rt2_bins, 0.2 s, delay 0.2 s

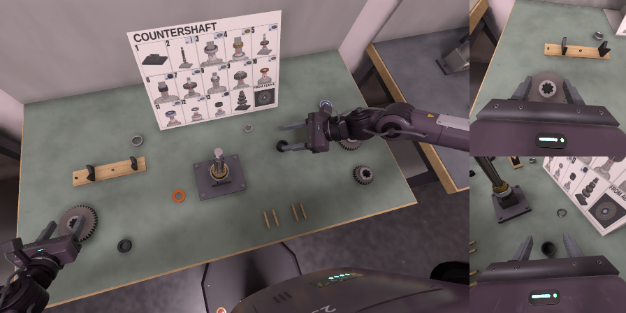R 470 -166 923, 30 70 -64, 92 -39 0, 62. L 380 494 907, 76 -3 -64, -4 -100 0, 64. Base. Camera 222 103 1577, 33 -13 -94, -26 -96 5

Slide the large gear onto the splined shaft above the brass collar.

0 128 128 128 128 128 128 88 128 127 120 128 128 129 119 128 128 128
